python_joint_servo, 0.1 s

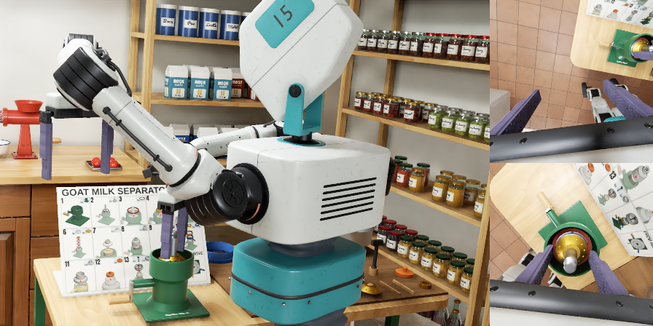R joints 98 11 -103 84 -79 78 45, 466 2 961, -1 4 -100, 44 -90 -4, 73. L joints -25 135 42 93 -49 94 -149, 426 310 1208, 0 0 -100, 0 -100 0, 128. Torso joints 406. Base. Camera -799 1010 1530, 70 -69 -20, -69 -72 8
right.servo_j([1.717, 0.190, -1.803, 1.465, -1.379, 1.355, 0.783])
right.gripper.move(0.073)
left.servo_j([-0.439, 2.363, 0.726, 1.623, -0.862, 1.641, -2.606])
left.gripper.move(0.128)
torso.move(0.406)
base.move(0.000, 0.000, 0.000)

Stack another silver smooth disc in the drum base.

right.servo_j([1.743, 0.231, -1.792, 1.529, -1.369, 1.368, 0.805])
right.gripper.move(0.082)
left.servo_j([-0.440, 2.364, 0.726, 1.623, -0.862, 1.640, -2.605])
